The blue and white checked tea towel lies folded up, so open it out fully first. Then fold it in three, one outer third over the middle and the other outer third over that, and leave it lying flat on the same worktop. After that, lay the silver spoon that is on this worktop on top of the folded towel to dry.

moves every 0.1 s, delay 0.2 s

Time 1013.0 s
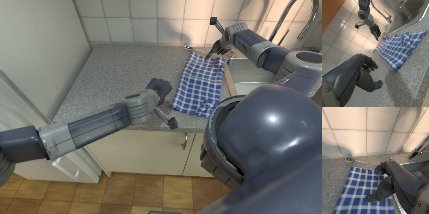C551 R566621438462589525560503580085t515497624i521597625m504597625r488597622l472598606e585564327 L501619358496589546444536425040t515481624i521426626m504425625r487425622l473423609e424565273

R484505496496488488500 L526508514496498493500
R483508496496488488500 L527509514497497492500
R483510496496488488500 L528511514497497493500e535507504
R483513496496488488500 L528512514497498493500e538506503
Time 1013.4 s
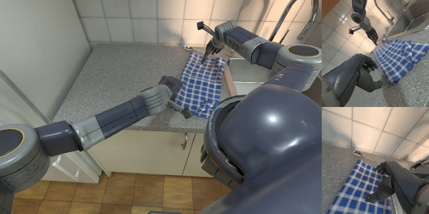C551 R559623436477596513544498590085t515497624i521597625m504597625r488597622l472598606e581562330 L513622365504591540451537421040t515481624i521426626m504425625r487425622l473423609e437569277

R485515496496489488500 L528512514497498493500
R487518497496490490500 L523515511497498494500
R490520497497492493500e489506508 L517518507498499495500
R494519498e493506504 L508517504500499497500
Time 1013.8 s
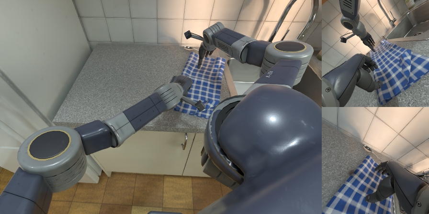C551 R553628434494600504527498596085t515497624i521597625m504597625r488597622l472598606e577562334 L526627372512593535458537417040t515481624i521426626m504425625r487425622l473423609e453573278

R498516498500499499500 L502516500
R499513498 L500514499
R499511498 L500512498
R500507499 L500507499
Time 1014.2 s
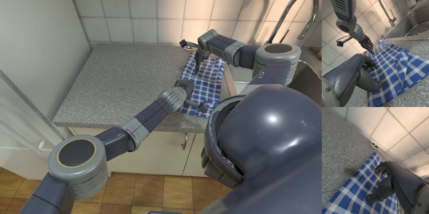C551 R550637434500600501519499598085t515497624i521597625m504597625r488597622l472598606e573564336 L531635374516593534461538416040t515481624i521426626m504425625r487425622l473423609e463578276

hold
hold
Lt500501500
hold
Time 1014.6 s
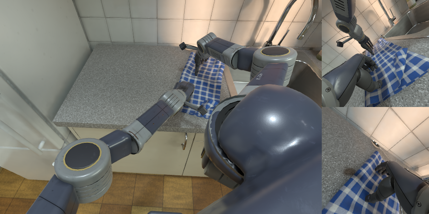C551 R550639434500600501519499598085t515497624i521597625m504597625r488597622l472598606e572566337 L531637374516593534461538416039t515480624i521426626m504425625r487425622l473423609e465579276

R500501499
L499502498t500502500
R496501499 L496502498
R491501498 L492502498500499500500
R487501498500499500500 L490502498
R486501499m501500501 L488502498500499500500t499504501
R485501499500499500500 L487502497500499500500
